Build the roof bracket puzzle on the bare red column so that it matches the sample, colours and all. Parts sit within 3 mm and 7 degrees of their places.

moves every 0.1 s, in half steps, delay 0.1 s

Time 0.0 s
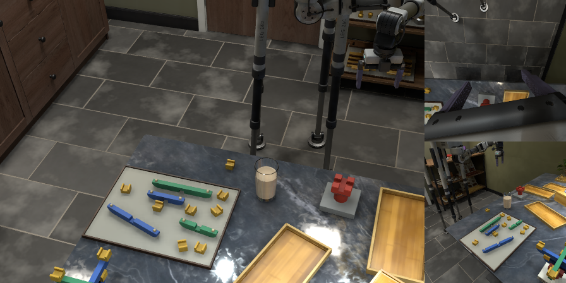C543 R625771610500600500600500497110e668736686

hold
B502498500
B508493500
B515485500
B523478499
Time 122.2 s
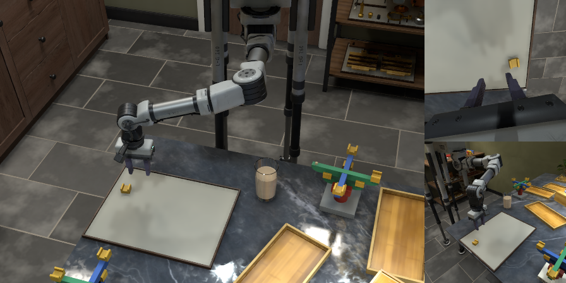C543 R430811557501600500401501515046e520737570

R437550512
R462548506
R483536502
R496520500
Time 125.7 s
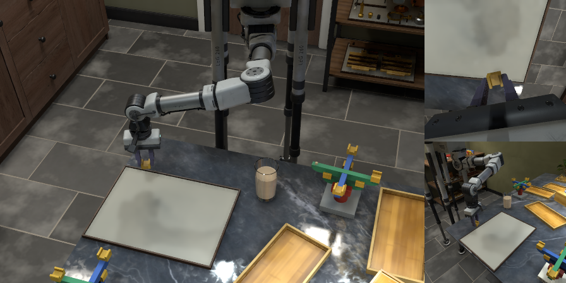C543 R439810568499600499400499494030e526736569

R601478540501474497500
R601478540502474499500
R601478536502474499500
R605478530502474499500
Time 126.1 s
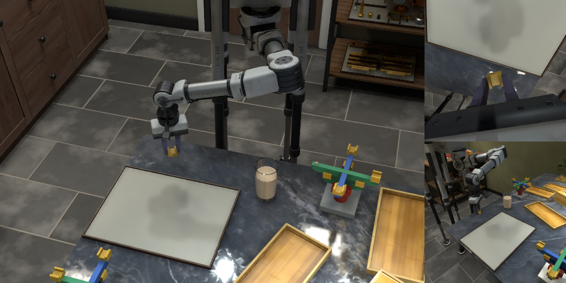C543 R460805576499600499403499475030e546728571

R607478524502474499500
R608478519502476499500
R611478511502476499500e610484556
R611478502502474499500e611488567
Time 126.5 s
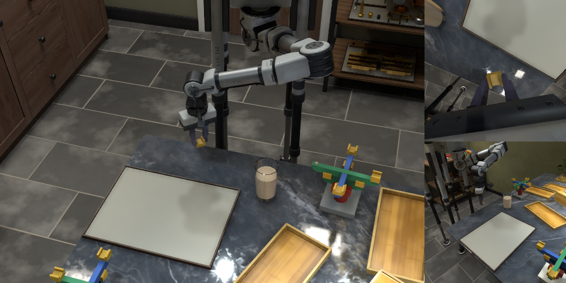C543 R483800581500600500409500458030e568722580

R612480495502474499500e606488576
R611482488500474500500e598488582
R607482481499474498500e588492585
R603480477501474497500
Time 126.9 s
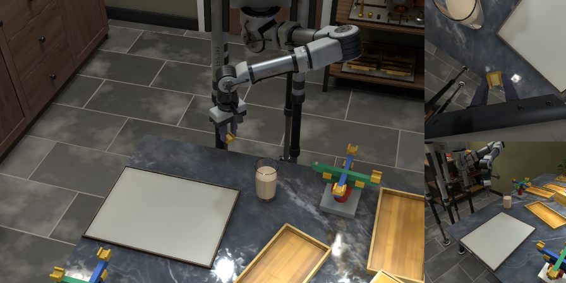C543 R507796580499600500419499441030e591720596

R601480469502476499500
R599480461500476500500
R598480455500474500500
R597480448499474498500
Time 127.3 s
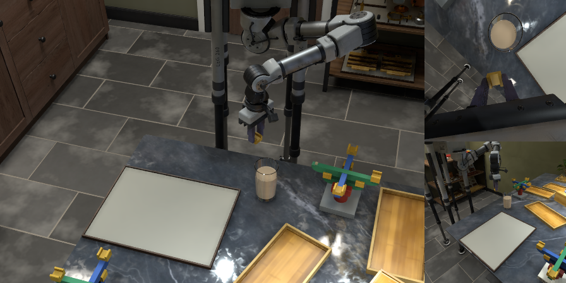C543 R528792573499600500431500427030e606719614

R596480447499474498500
R597482448499474498500
R598486450500476500500
R596490451500476500500e515510526
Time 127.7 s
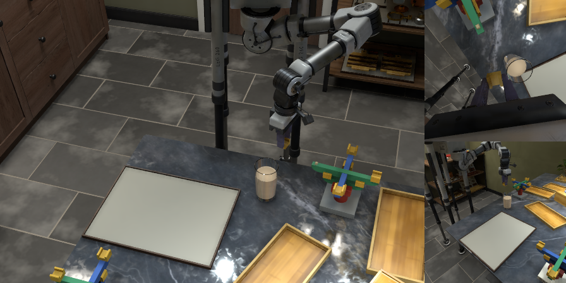C543 R549787562500600500446500416030e612719625

R592498451499478498500e513514516
R583508456499480498500
R560526467499486498500
R533538481
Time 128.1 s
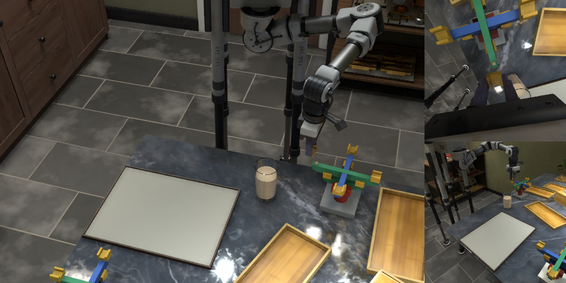C543 R568788552500600500460500408030e614721630

R512534492
R504522498500500500500
R500510500
hold
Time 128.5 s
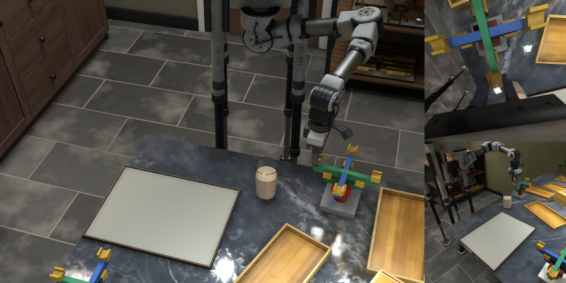C543 R571794551500600500462500408030e615725629

hold
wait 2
R498508501
R498514501
R499514498
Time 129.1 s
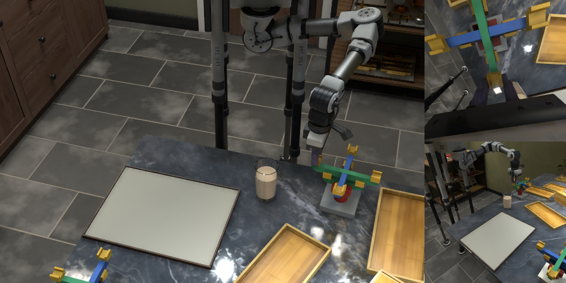C543 R570795551500600500462500408030e615725629

R501508497
R500504500
hold
hold
hold
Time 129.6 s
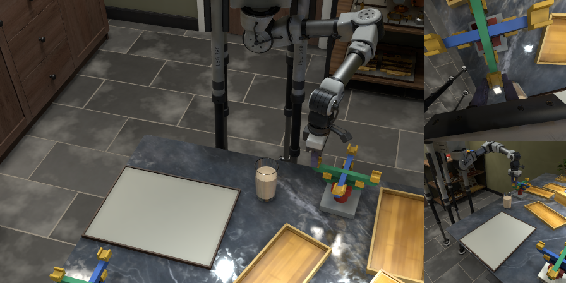C543 R570797551500600500462500408030e615726628

R500500500500500500514
R500500500500500500513
hold
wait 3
R500494500
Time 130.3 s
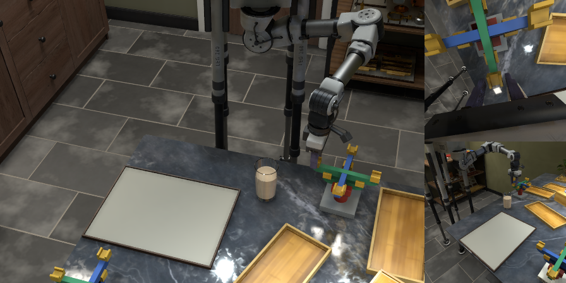C543 R570797551500600500462500408043e615726628

R500482500
R500464500
R500444500
R501438502
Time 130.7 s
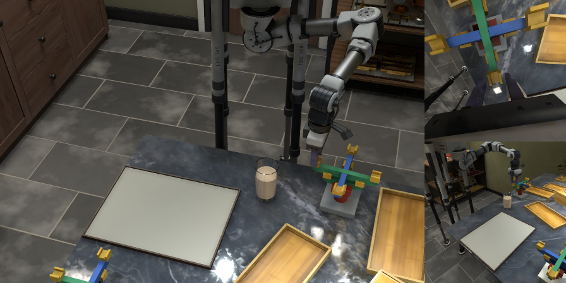C543 R570793551500600500462500408043e615724629

R501442502
R500456500
R500472500
R502486499
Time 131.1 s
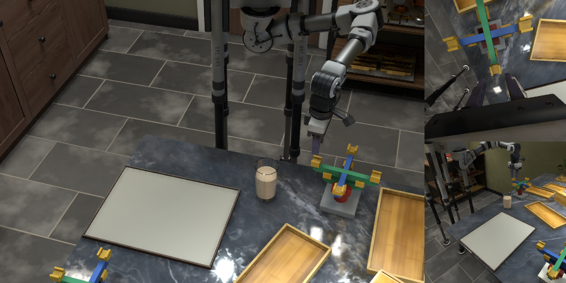C543 R570781551500600500462500408043e614718630

hold
R500500500
hold
hold
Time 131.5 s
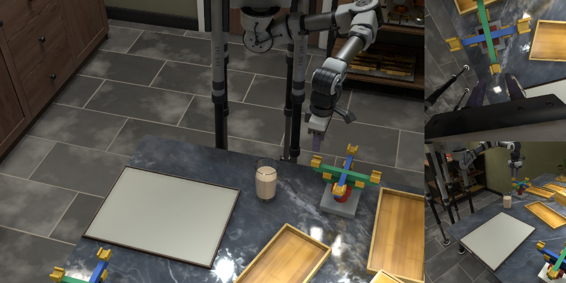C543 R571779551500600500462500408043e613718631

hold
hold
hold
hold
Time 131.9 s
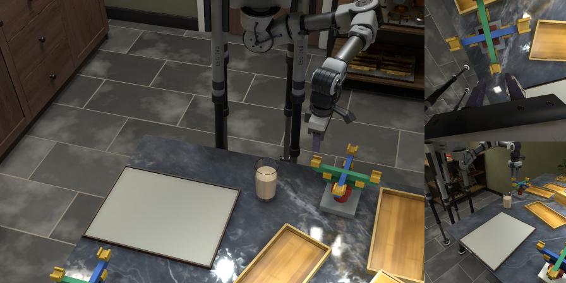C543 R570779551500600500462500408043e613718631

hold
hold
hold
hold
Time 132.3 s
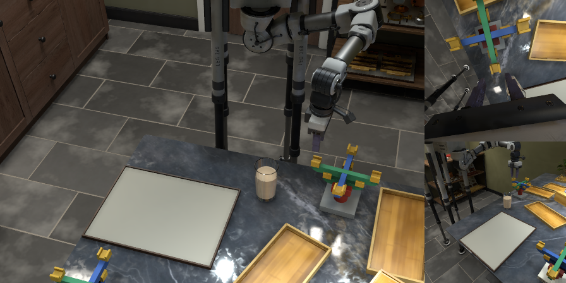C543 R570779551500600500462500408043e613718631

done
